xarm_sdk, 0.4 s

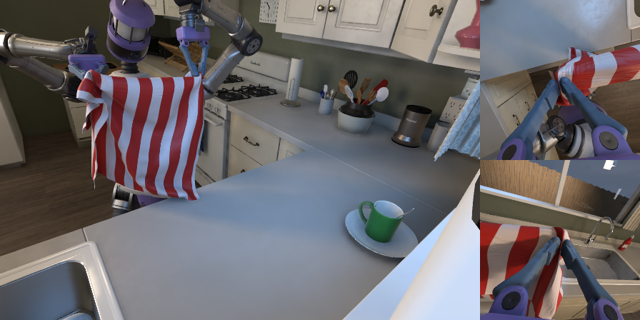R 481 139 1302, 80 59 -11, 59 -80 1, 3. L 303 361 1302, 17 17 -97, 71 -71 0, 2. Camera 1100 587 1471, -87 -9 -49, -14 99 7
right.set_servo_cartesian([480.8, 139.1, 1302.4, 174.5, -83.8, 41.9])
right.set_gripper_position(27)
left.set_servo_cartesian([303.5, 360.7, 1302.2, -179.9, -13.7, 45.0])
left.set_gripper_position(16)

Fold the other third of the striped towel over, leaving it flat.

right.set_servo_cartesian([473.3, 115.8, 1217.6, 159.3, -76.5, 51.6])
right.set_gripper_position(48)
left.set_servo_cartesian([295.2, 336.8, 1215.4, -179.7, -1.0, 45.0])
left.set_gripper_position(0)
